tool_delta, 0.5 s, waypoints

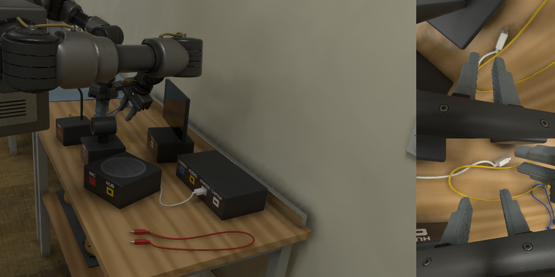R -229 495 1362, -42 85 32, -67 -53 52, 36. L -326 543 1421, -6 99 -12, 45 14 88, 18. Base. Camera 635, 4 38 92, 99 -12 0

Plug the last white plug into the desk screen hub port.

R500500500 L515518514506501505500 B500500500
